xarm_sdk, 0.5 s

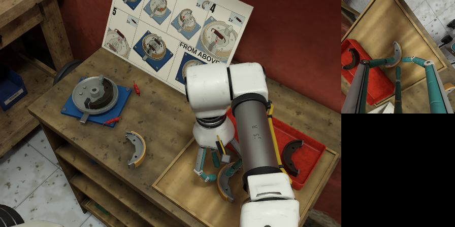R 469 -427 58, 3 -18 -98, -19 96 -19, 26, tips 0 -19 200, 17 10 200, -16 9 200. Base. Camera 43 -523 858, 52 28 -81, 47 -88 0
arm.set_servo_cartesian([469.2, -427.4, 57.9, -169.2, -0.4, -168.8])
arm.set_gripper_position(125)
arm.move_thumb(0.0, -19.5, 199.7)
arm.move_index(16.6, 10.2, 199.8)
arm.move_middle(-16.3, 9.4, 199.8)
base.move(0.0, 0.0, 0.0)

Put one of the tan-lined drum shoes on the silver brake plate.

arm.set_servo_cartesian([469.8, -426.5, 30.9, -169.2, 0.0, -169.2])
arm.set_gripper_position(126)
arm.move_thumb(0.0, -19.6, 200.0)
arm.move_middle(-16.3, 9.3, 199.9)
base.move(0.0, -0.2, 0.0)
